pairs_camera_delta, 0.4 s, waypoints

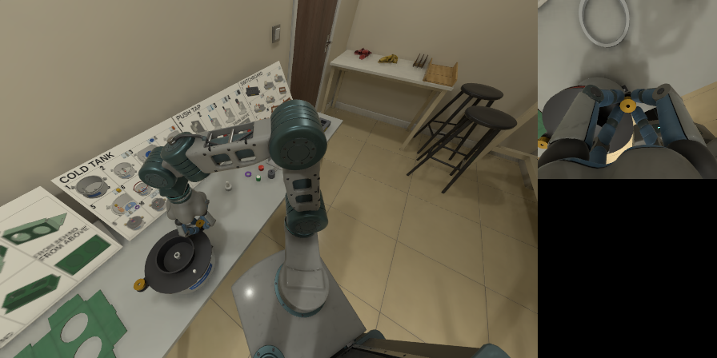R -228 143 587, 0 64 77, 95 24 -20, 24, tips 0 -20 158, 22 0 157, 0 23 158, -22 0 158. Base. Camera 679, 0 -64 -77

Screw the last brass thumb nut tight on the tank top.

position x=+0 y=-1 z=+0 rotation rx=+0.0 ry=+29.9 rz=+35.9 grip=-17 thumb thumb_x=+0 thumb_y=+8 thumb_z=-3 index index_x=-11 index_y=+0 index_z=-4 middle middle_x=+0 middle_y=-13 middle_z=-6 ring ring_x=+13 ring_y=+0 ring_z=-6 | base forward=+0 left=+0 turn_left=+0.0
